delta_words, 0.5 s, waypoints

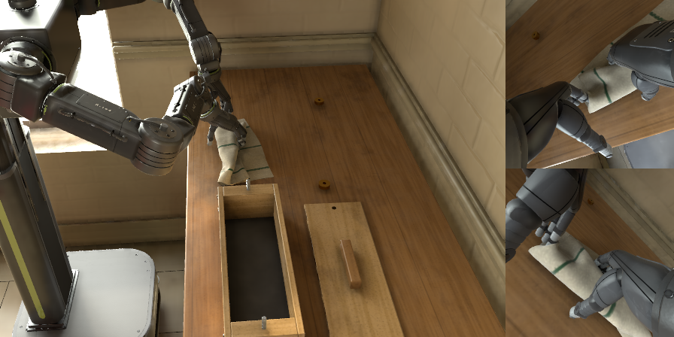R -80 876 1233, -8 100 5, 96 7 26, 72, tips 12 -3 105, 17 82 105, 3 82 106, -11 82 102, -23 82 89. L -123 849 1317, -44 88 -17, -84 -47 -27, 81, tips 13 11 103, 17 -79 107, 3 -90 105, -10 -90 102, -23 -87 86. Base. Camera 893, 0 62 78, 100 0 0

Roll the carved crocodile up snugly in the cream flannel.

R left 1 down 2 tipleft 1 open 1t500500500m499501501r500500500l500499501 L right 3 near 4 tipaway 0t500500500i501495498m500500499r500500500l500499500 B500500500
